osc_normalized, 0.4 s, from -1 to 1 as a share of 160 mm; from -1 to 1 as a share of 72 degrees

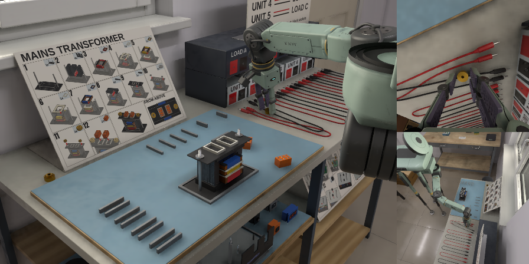R 645 -572 30, -3 -31 -95, 87 -49 13, 29. Base. Camera 171 516 512, 50 -74 -44, -83 -56 0

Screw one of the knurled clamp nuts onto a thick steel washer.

[0.001, -0.001, -0.017, 0.000, 0.000, 0.000, 0.51, 0.000, 0.000, 0.000]
